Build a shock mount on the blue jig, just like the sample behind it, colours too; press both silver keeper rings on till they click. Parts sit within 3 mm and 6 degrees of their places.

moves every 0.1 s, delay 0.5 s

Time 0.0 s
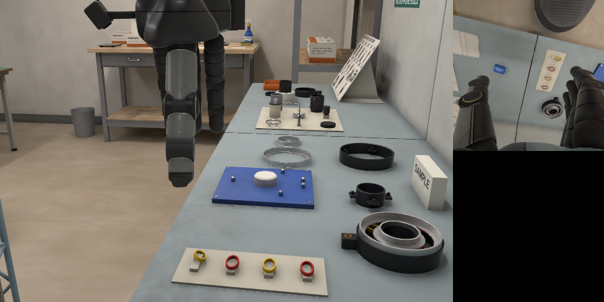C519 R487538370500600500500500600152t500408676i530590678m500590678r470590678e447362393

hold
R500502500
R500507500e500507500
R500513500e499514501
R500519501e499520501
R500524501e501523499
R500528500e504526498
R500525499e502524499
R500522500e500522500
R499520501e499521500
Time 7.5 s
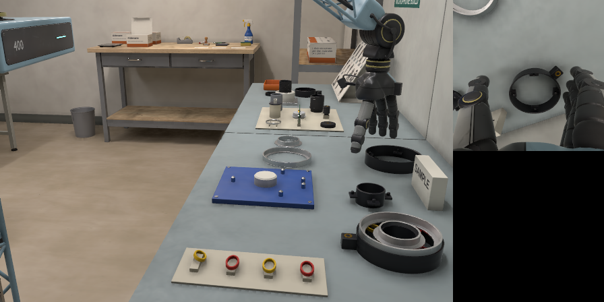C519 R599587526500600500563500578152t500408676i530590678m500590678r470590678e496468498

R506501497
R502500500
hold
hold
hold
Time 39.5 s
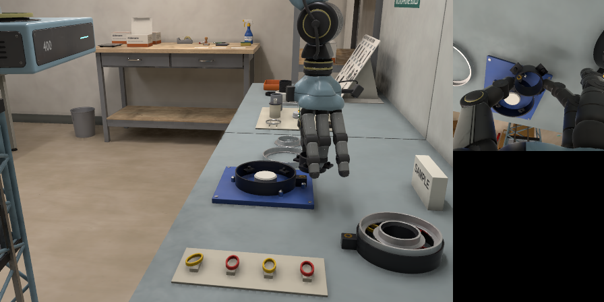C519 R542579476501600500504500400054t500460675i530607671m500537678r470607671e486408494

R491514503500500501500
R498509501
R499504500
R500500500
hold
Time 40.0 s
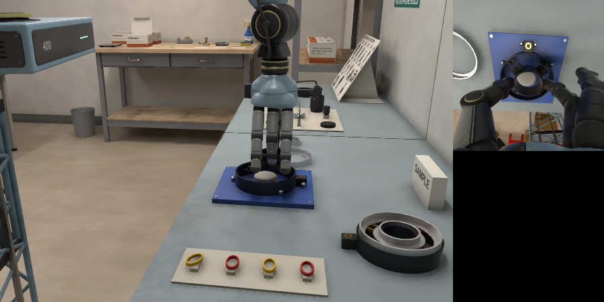C519 R521582484501600500485500401054t500460675i530597675m500537678r470597675e482405496

hold
R500500500
hold
R500502501
R501504501
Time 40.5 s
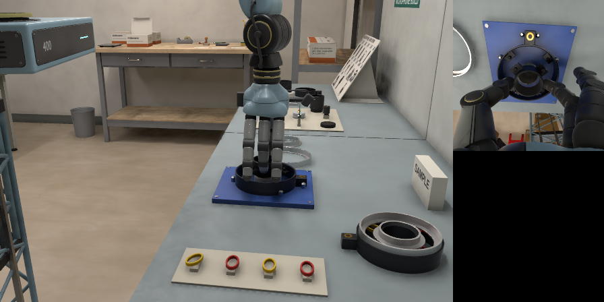C519 R520585484500600500484500401054t500460675i530595676m500537678r470595676e484406496

R501507501
R500508501
R499509500
R499508500
R500508499
R500507499
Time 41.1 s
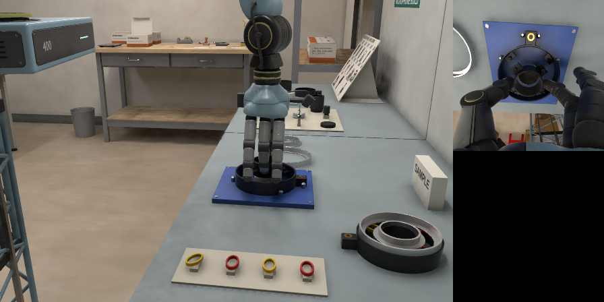C519 R521586484500600500484500401054t500460675i530595676m500537678r470595676e485408496

R500505500
R500503501
hold
hold
Rt500515497m500477494
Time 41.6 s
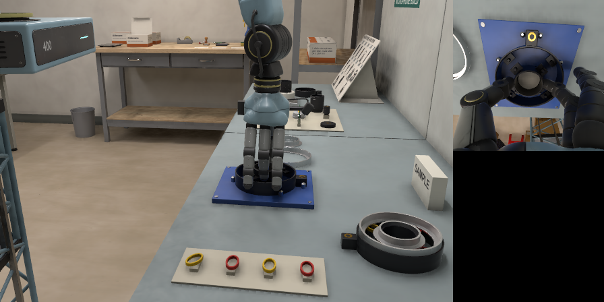C519 R520591484500600500484500401054t500460675i530595676m500538678r470595676e488411495

R499501500t500505499m500492499
Rt500499500m500500501
Rm500501500
Rt500499500
Rm500500499
Rt500497500m500502500
Rt500493500i500510495m500506500r500510495
R500494499t500492500i500519489m500506500r500519489
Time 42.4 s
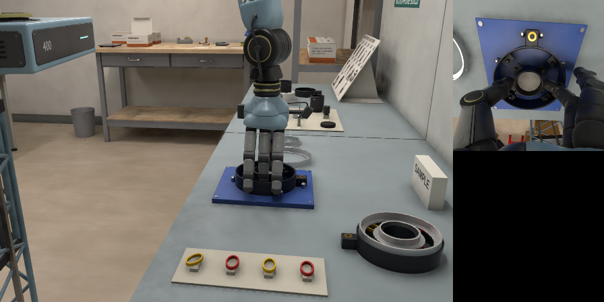C519 R520592485500600500484500401057t500459676i530595676m500539678r470595676e489412494

R499483498t500495500i500520488r500520488
R497475491500503500500t500505500i500520486m500495500r500520486
R495474476500507500500t500510500m500491500
R493481462500514500500t500512500m500488500
R490490452500522500500t500512500m500488500
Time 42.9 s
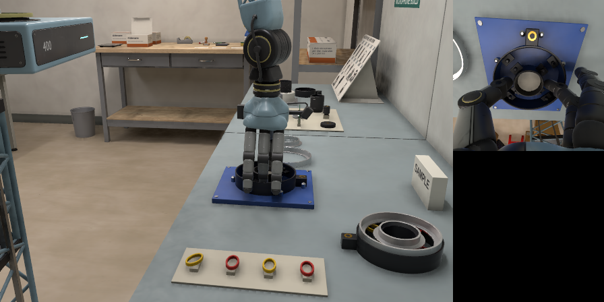C519 R520592484500600500484500401068t500453676i530605671m500544678r470605671e488411494

R489497449500528501500t500512500m500488500
R488501449500533501500t500504500m500498500
R487504448500536500500t500505499i500499501m500492498r500499501
R486504447500538500500t500501500i500500499m500499500r500500499e509503468
R486504447500539500500t500504500m500496500
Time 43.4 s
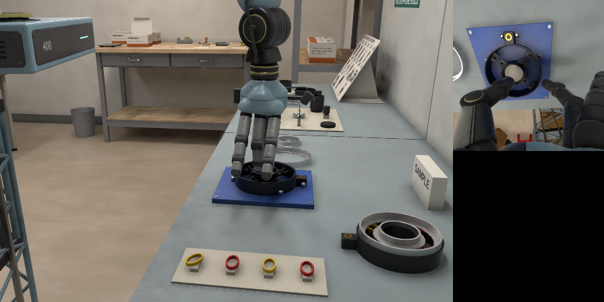C519 R517581470501600500464500407048t500463676i530624657m500534678r470624657e484402486

R486503449500538500500t500504501
R487502449500536500500t500503500i500503497m500495499r500503497
R488501449499534500500t500510497i500501499m500484495r500501499
R488502450499530501500t500501500i500505495m500499500r500505495
R487504450500524501500i500505496m500505502r500505496
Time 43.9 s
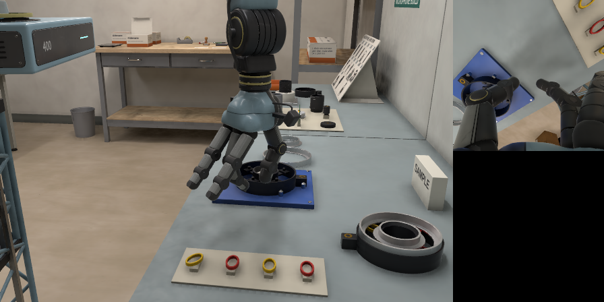C519 R510582442500600500413500450033t500470675i530621660m500526678r470621660e488402468

R488509452500517500500i500508493r500508493
R491515458499508500500i500505496r500505496
R494517471499502500500i500503497r500503497
R498516486
R499511494
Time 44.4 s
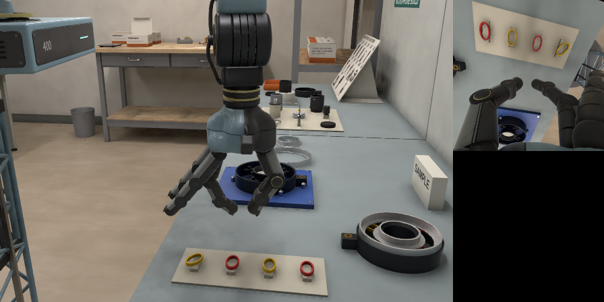C519 R502584412500600501401500511024t500475675i530620661m500522677r470620661e491406453

R499506498
R500502500
hold
hold
R500504500
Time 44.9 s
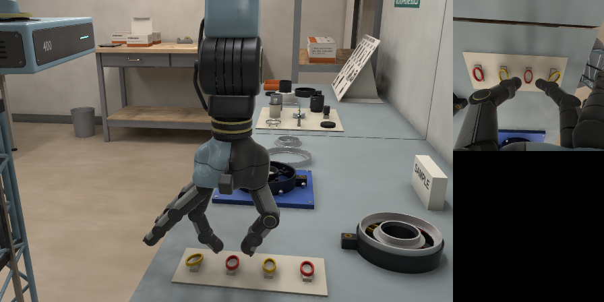C519 R499592401500600500401500515027t500474676i530624657m500524678r470624657e495413439

R500509501
R500512500e506510495
R500511499e505510495
R501508500
R500505500
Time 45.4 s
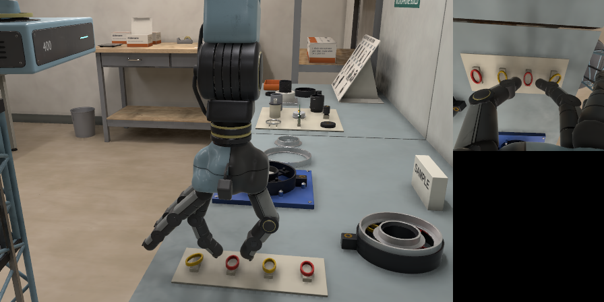C519 R499593401500600500401500515027t500474676i530625657m500524678r470625657e495414437

hold
R500503500
Rt500503500m500497500
Rt500505500m500493500
Rt500504500m500490500
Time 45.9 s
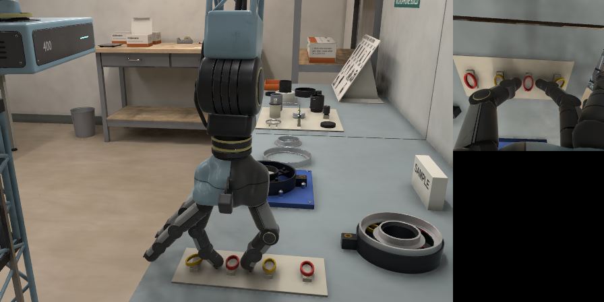C519 R500597401500600500401500515027t500474676i530625657m500524678r470625657e497418435

Rt500504500m500496500
Rt500499500m500501500
Rt500503499i500498502m500497499r500498502
Rt500505498i500493506m500492497r500493506
Ri500493506r500493506
